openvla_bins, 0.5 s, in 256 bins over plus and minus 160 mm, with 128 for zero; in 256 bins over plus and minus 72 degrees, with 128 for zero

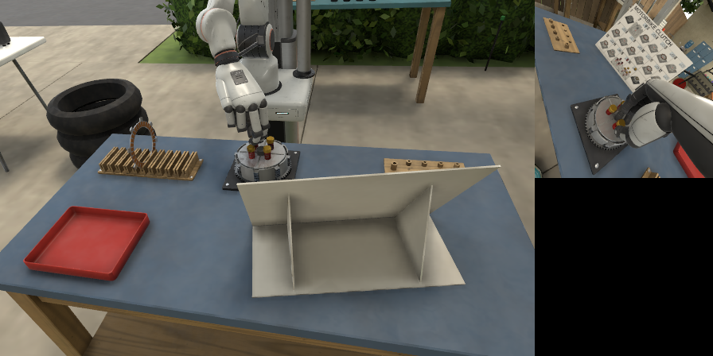R -37 -118 979, 6 77 63, 43 55 -72, 11, tips 21 50 176, 34 82 178, 9 82 177, -14 61 79, -31 59 72. Base. Camera 636, -7 -77 -64

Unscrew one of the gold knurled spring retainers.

128 128 127 123 76 84 0 128 128 128 128 128 128 128 128 128 128 128 128 128 128 128 128 128 128
